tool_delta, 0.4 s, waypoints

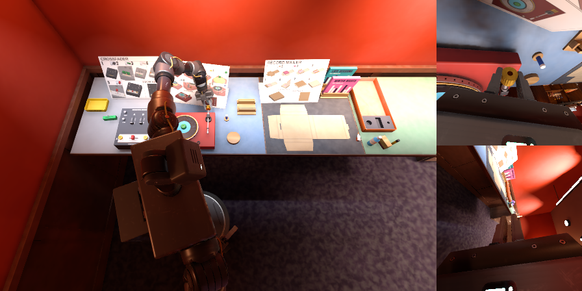R 73 1118 42, 71 6 70, 5 -100 4, 10. L -77 1170 808, 23 88 -42, 97 -26 0, 30. Base. Camera 1273, -1 91 41, 100 1 0

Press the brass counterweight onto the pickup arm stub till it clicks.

R500500499 L486500505500500500470 B500500500
